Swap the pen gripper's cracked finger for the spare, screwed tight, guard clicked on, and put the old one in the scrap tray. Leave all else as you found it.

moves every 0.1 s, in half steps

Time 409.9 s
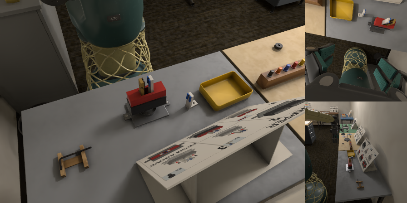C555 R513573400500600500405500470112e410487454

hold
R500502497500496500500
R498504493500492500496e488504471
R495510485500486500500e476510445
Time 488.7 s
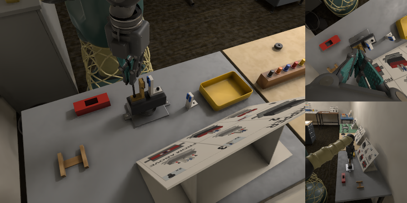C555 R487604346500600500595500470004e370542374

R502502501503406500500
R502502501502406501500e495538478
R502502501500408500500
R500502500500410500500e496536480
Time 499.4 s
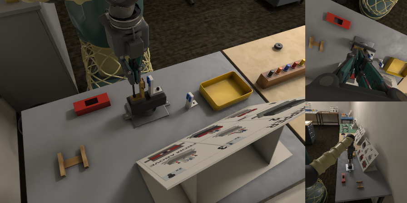C555 R487604346500600500589500546004e368552368

R502502501500434500500e500526487
R502500501500450500500
R502500501500464500500
R502502501500480500500
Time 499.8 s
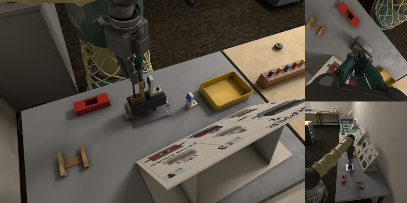C555 R487604346500600500564500577004e368556366

R500502503500494500540
R500502500500500500540
R500500500500500500540
R502498501500500500540
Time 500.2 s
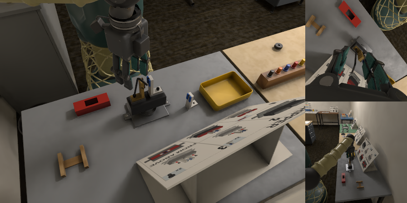C555 R487605346500600500561500579053e368556366

R502498501500502500540
R500500500500502500534
R500500500
hold
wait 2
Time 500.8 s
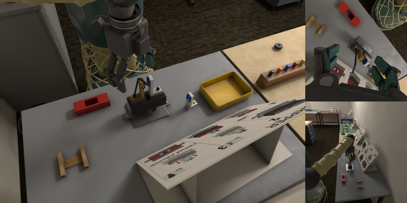C555 R487604346500600500562500579095e368556366

R502500501502500504487
R503500500503500508462
R506500500507500511500
R506498500507500514460
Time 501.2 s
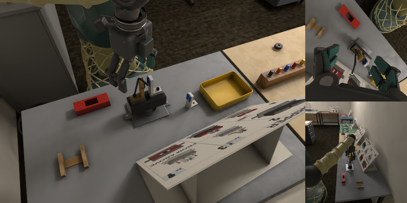C555 R487605346495600503562501579095e372555366

R506498500507500516500
R507498501507500516500e539500494
R506500500507500514460
R504502498505500510460
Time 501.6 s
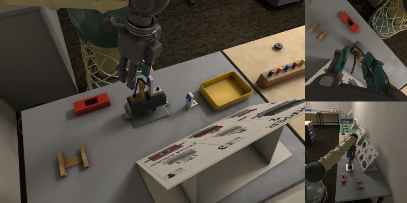C555 R489604346483598509562503579043e379555365

R502500501502500504474
R502498501
hold
hold
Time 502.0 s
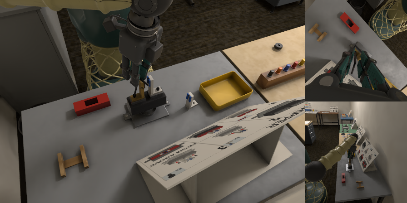C555 R489604346482598509562504579020e381554365

R502500501500500500480
hold
hold
hold
hold
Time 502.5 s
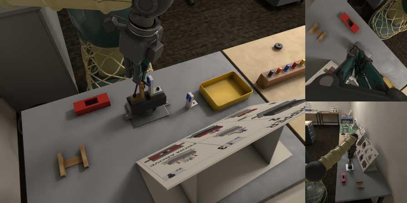C555 R489604346482598509562504579004e381554365

hold
R497500503498500499500
R495500503497500495500
R490500505495500490500
R490500505496500489500
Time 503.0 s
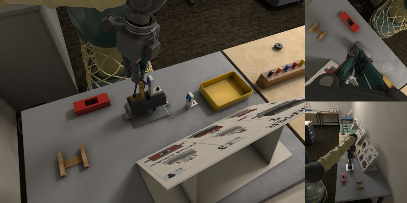C555 R488604347486599507562503579004e377554365

R489500507495500488500
R489500507495500488500
R490500505496500489500
R492500503495500490500
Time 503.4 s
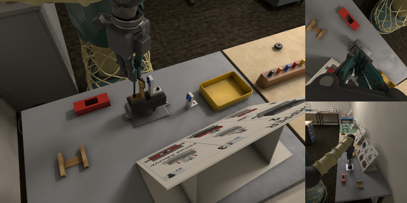C555 R486604348495600503562501579004e370555366

R493500505497500492500
R495500503497500495500
R496500502
hold
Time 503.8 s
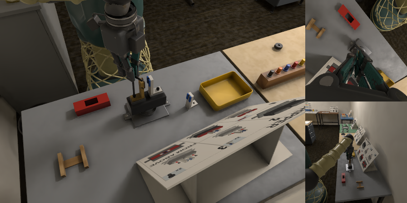C555 R484604348500600500562500579004e366556367

hold
R502498501
R500496500
R500494500
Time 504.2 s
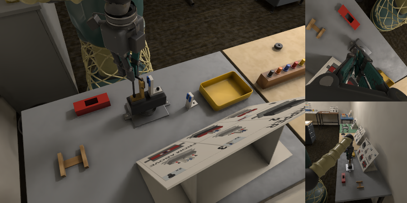C555 R484604348500600500562500579004e366556367

R499494502
R499494502
hold
R502496501
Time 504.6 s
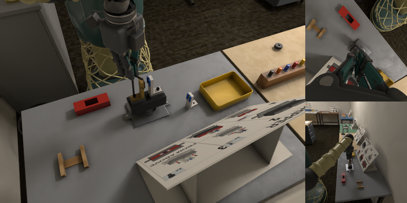C555 R484603348499600500562500579004e366555367

hold
hold
hold
R503498497500502500500
R504496495500506500500
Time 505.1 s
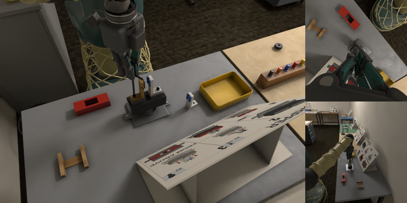C555 R484603348499600500562500578004e366555367

R506494492498512499500
R509494489498516499500
R512492486498518499500e511498499
R514490486498522499500e514496499
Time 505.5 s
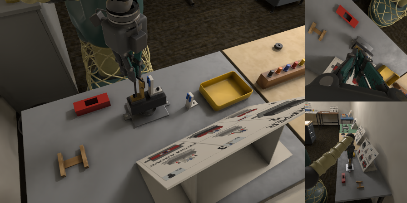C555 R486601345500600500572500570004e368554367

R518490489498522499500
R522492493498522499500
R527494499500520500500
R529496503500520500500
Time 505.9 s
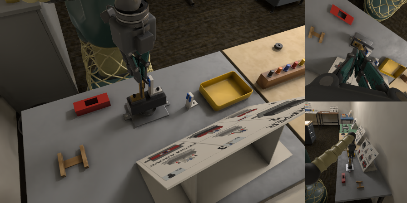C555 R491600344500600499581500558004e372551368

R533498510500518500500
R537500516498516499500e534492500
R538500517498516499500e534492500
R537500516500516500500e533490502
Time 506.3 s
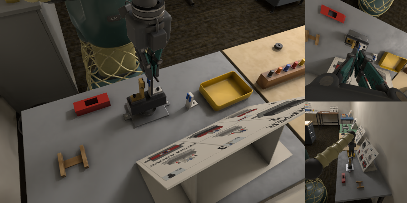C555 R499600347500600499589500546004e379549368

R531500519500514500500e530490502
R526502519500512500500
R517502520500508500500
R510504519500506500500
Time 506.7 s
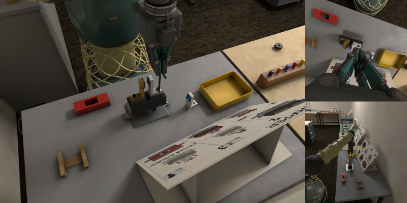C555 R504600351500600499592500539004e385547368

R503506521
R496506523
R493508520
R496510517
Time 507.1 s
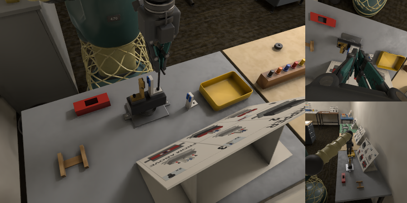C555 R503602355500600499593500538004e384546369

R498510512
R499508510
R499504504
R499504502
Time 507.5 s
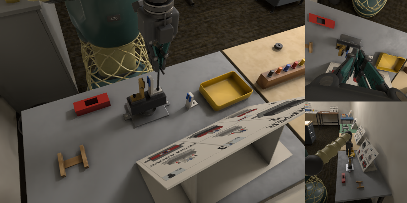C555 R503603357500600499593500538004e383546369

hold
hold
hold
R503500500
hold
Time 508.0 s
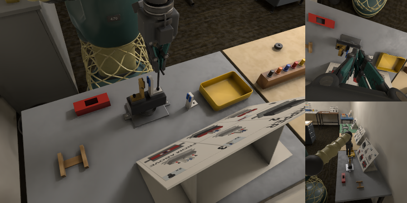C555 R503604357500600499593500538004e383546369

R503502500
R500502500
R500502500
R500502500
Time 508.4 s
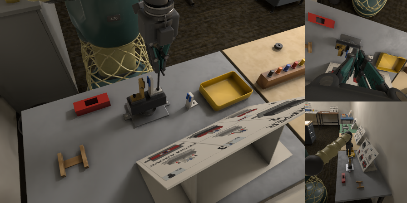C555 R503605357500600499593500538004e383546369

R502504501
Re498508496
R500504500
R500504500
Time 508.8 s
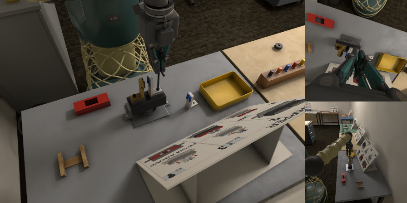C555 R503605357500600499593500538004e383548368

hold
R502502501
hold
hold
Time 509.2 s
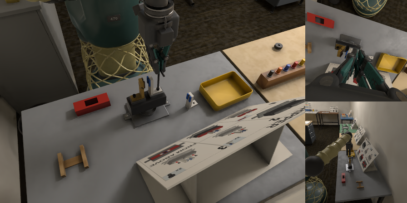C555 R503606357500600499593501538004e383548368

R500500500500500500528
hold
hold
hold
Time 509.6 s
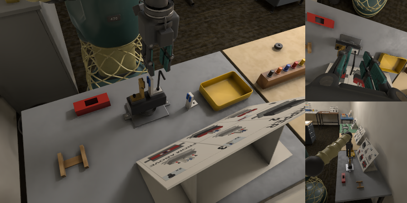C555 R503606357500600499593501538034e383548368

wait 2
R500498500
R500494500
R502488501
R502484501
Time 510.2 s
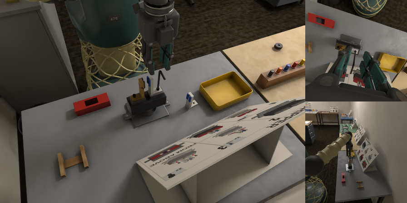C555 R503604357500600499593501538034e383547369

R502482501
R500480500
R498480499500506500500
R498482499500510500500
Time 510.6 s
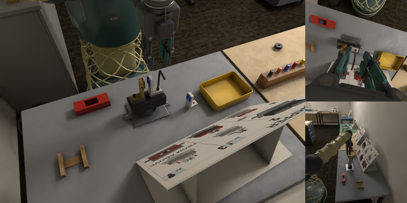C555 R503600357500600499594500535034e383545370

R497488497500516500500
R494492495500522500500e493496502
R490496494500528500500
R488500492500532500500
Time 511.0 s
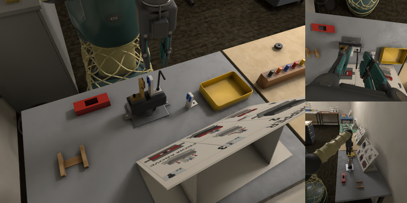C555 R501599355500600499598500518034e382543371

R490500494500534500500
R491500495500534500503
R490500494500534500500
R488500492500534500500e489494507
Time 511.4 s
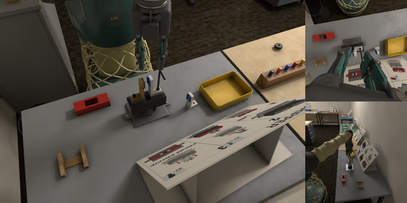C555 R499599354500600499600500492037e381540373

R488500492500534500500
R488502492500534500500
R490502494500534500500
R491500495500534500500
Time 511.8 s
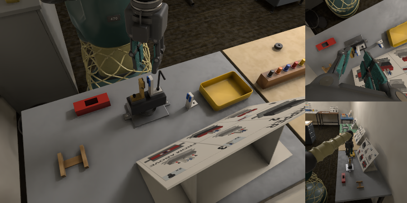C555 R496599352500600499594500467037e379538375

R490500494500534500500e492492506
R489500491500534500500
R488500492500534500500
R490500494500534500500
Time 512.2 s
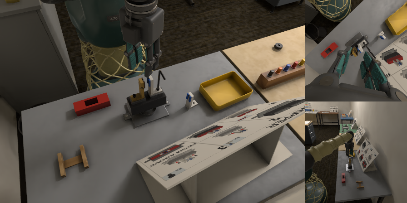C555 R494599350500600500583500444037e377536377

R491500495500534500500
R490502494500534500503e492492506
R490502494500534500500
R488500492500534500500
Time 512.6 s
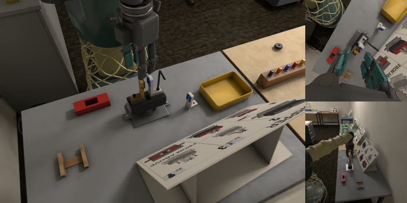C555 R491600349500600500565500424040e376534379

R490500494500534500500
R490500494500534500500
R491506492500530500500
R492512494500524500500e495500503
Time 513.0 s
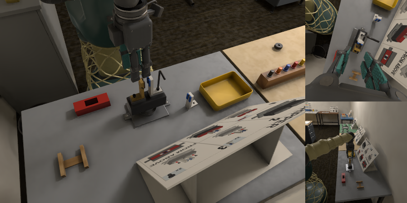C555 R489600347500600500546500411040e375531381

R495520496500518500500e494506498
R497524497500512500500
R498526499500506500500
R499524502
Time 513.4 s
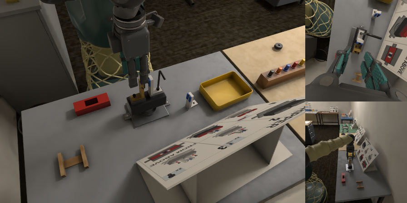C555 R488606347500600500539500408040e374532380

R500520500
R500516500
R502508501
hold
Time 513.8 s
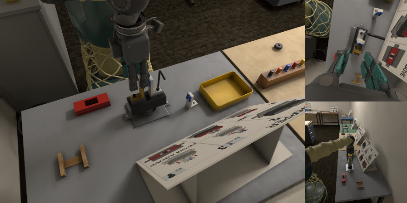C555 R489608347500600500539500408040e374533380

hold
hold
R500504500
R500510500500500500496
R502518501
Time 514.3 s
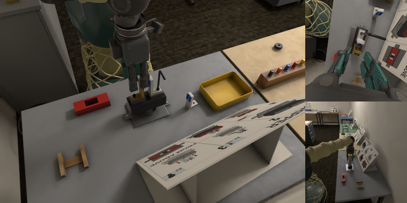C555 R488610347500600500539500408036e374533380

R502522501500500500495
R502522501
R502522501e499512492
R500518503e499510492
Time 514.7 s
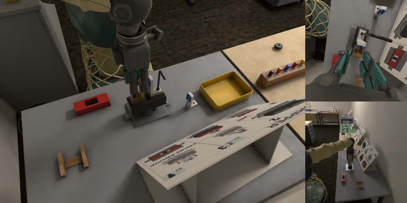C555 R489614347500600500539500408033e375534378

R500514500e500506494
hold
hold
hold
R502500501500500500467
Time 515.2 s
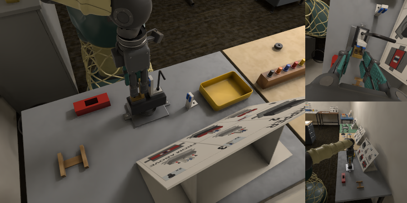C555 R489616347500600500539500408033e375535378

hold
hold
hold
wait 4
R500498500
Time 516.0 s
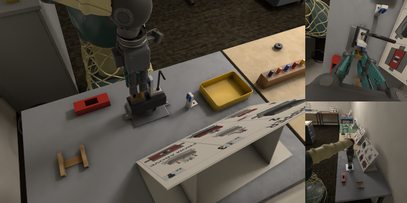C555 R489616347500600500539500408019e375535378

R499496502
hold
R500494500
R500492500
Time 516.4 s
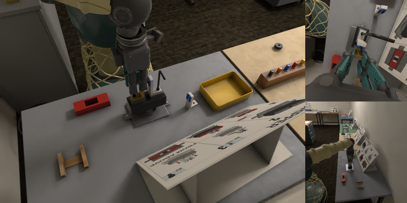C555 R489615347500600500539500408019e375535378

R500492500
R502494501
R502494501
hold
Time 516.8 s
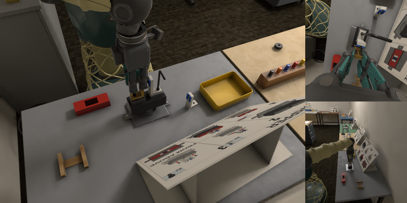C555 R489614347500600500539500408019e375534378

R499498502
hold
R500498500
hold
hold
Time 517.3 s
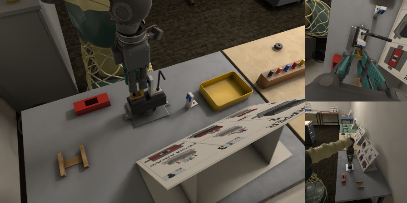C555 R489614347500600500539500408019e375534378

R500496500
R500492500
R500490503
R499488507
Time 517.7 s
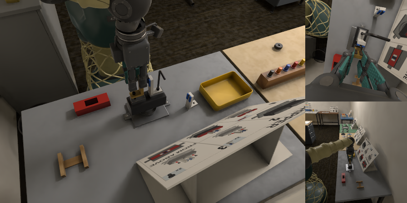C555 R488612347500600500539500408019e375534379

R497488513
R493488520
R489490528
R489492535e481494510
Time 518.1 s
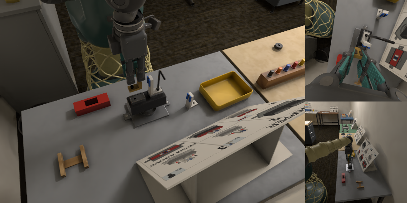C555 R487610351500600500539500408019e372532381

R488494539e479496509
R493498539
R506498539
R520496535
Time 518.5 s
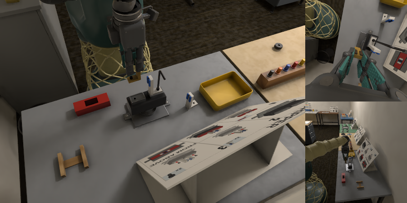C555 R487609361500600500539500408019e370530383

R531496532
R542498528e538492498
R552500526e545494496
R556500524e551494499
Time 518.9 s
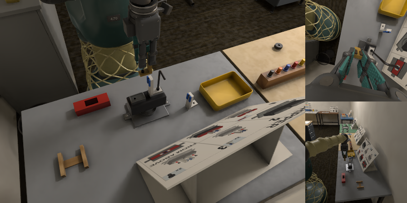C555 R496609366500600500539500408019e378528383

R556500524e552494500
R557500520e552494500
R559500517e555496500
R563502512e559500498
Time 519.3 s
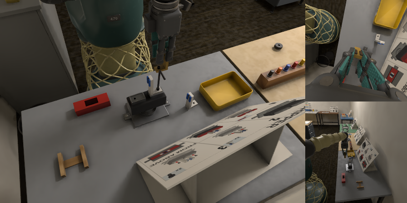C555 R509609370500600500539500408019e390526383

R564504508e559504498
R565504500e562506498
R567504499e562508498
R568504497e564510499
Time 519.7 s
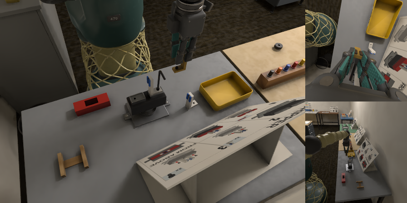C555 R523610371500600501539501408019e404528383

R569504496e565512500
R569502496e565512500
R569504496e566514503
R569506496e564516505
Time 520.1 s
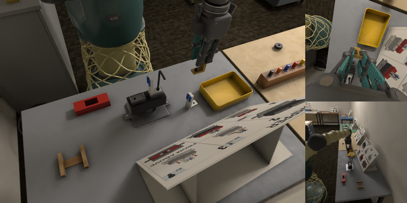C555 R536611369500600501539501408019e419531383

R569504496e564518505
R569502496e564518508
R569504496e564520508
R564510499e559522508
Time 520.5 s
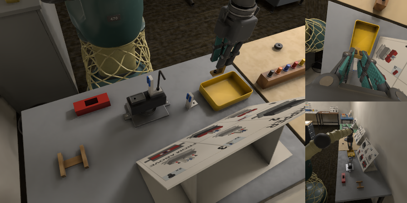C555 R553612368500600501539501408019e434535384

R555514500e553520509
R547520501e544522506
R538526501e537520503
R531534503e531520500
